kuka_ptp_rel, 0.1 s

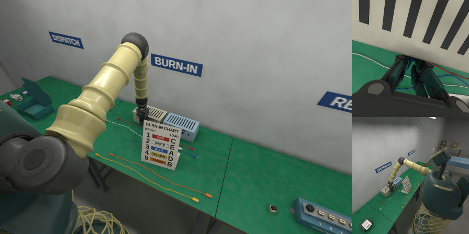R joints 110 10 10 89 -30 -26 40, 780 -230 67, -2 0 -100, -31 -95 0, 15. Torso joints 826. Base. Camera -126 -536 945, 76 4 -65, 10 -99 5

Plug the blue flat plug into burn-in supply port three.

PTP_REL {A1 -0.14, A2 0.13, A3 0.18, A4 -0.29, A5 0.07, A6 -0.47, A7 -0.21}
GRIP(0.1)
